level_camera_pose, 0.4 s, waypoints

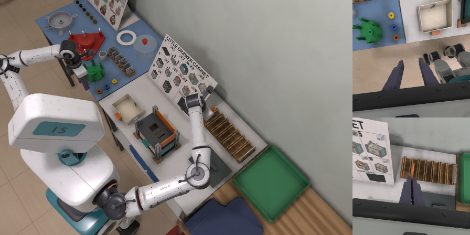R 213 1174 627, 36 89 29, 63 0 -78, 3. L -406 1155 763, 0 100 0, 63 0 -78, 44. Base. Camera 1402, 4 89 45, 100 -5 0
R553793407536589529563500422003 L399789441500600500563500422044 B500500500

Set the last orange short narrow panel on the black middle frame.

R517786408536589529563500422000
